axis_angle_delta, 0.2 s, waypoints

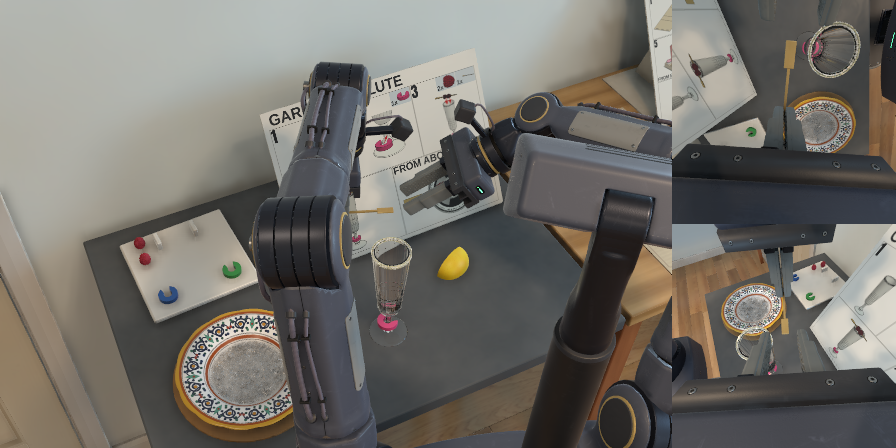R 450 30 262, 7 82 -57, 100 -9 0, 31. L 463 133 247, 0 0 -100, -99 11 0, 2. Base. Camera -421 273 1150, 68 -10 -72, -17 -99 -2

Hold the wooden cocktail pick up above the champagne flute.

right position: -0.1 0.0 0.1; rotation: -0.89 -0.38 0.26 0.9
left position: -0.1 -0.9 0.1; rotation: -0.17 -0.11 0.98 0.4; gripper: 0.4
base: 0.0 0.0 0.0
